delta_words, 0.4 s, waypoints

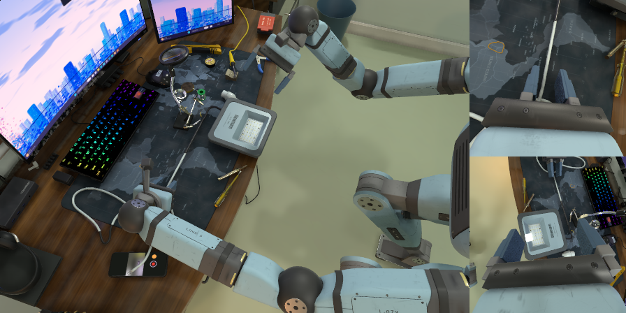R 69 651 657, -59 59 -56, -81 -39 44, 94. L -198 841 432, 22 62 76, 96 0 -28, 30. Camera 873, -1 85 53, 100 1 0

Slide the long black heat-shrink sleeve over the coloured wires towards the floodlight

R right 0 tipaway 0 L right 17 up 66 near 24 tipaway 0 open 40
